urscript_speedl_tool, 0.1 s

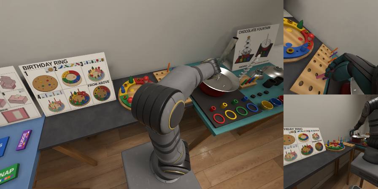R 226 458 446, 0 100 0, -11 0 99, 0, tips 14 36 104, 18 45 104, 3 50 105. Base. Camera 617, 0 78 63, 100 0 0

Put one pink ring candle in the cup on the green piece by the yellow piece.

speedl(in_tool([0.204, 0.080, -0.042, 0.00, -0.03, -0.39]), a=5)
rq_move(255)
set_thumb([0.000, 0.000, 0.000])
set_index([0.000, 0.000, 0.000])
set_middle([0.000, 0.000, 0.000])
set_base([0.000, 0.000, 0.00])
